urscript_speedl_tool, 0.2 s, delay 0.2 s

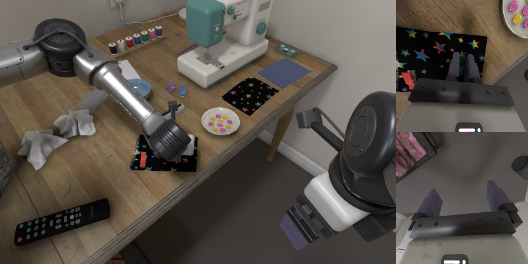R 178 322 136, 2 100 6, 90 -4 44, 94. L -45 564 449, 6 83 56, 99 0 -12, 14. Base. Camera 590, 1 74 67, 100 -2 0

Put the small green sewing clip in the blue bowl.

speedl(in_tool([0.000, 0.000, 0.000, 0.00, 0.00, 0.00]), a=5) # right
rq_move(0) # right
speedl(in_tool([0.050, -0.009, -0.050, -0.01, 0.00, 0.02]), a=5) # left
rq_move(255) # left
set_base([0.000, 0.000, 0.00])
